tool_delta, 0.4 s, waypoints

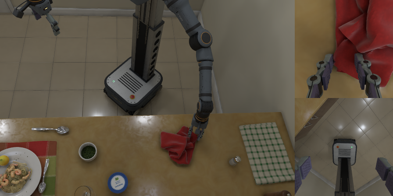R -342 794 718, 0 100 0, -75 0 66, 106. L 367 1269 426, -2 94 -35, -95 10 30, 39. Camera 1295, 7 89 45, 100 -8 0

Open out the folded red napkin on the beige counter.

R500500500500500500501 L500503500500500500489
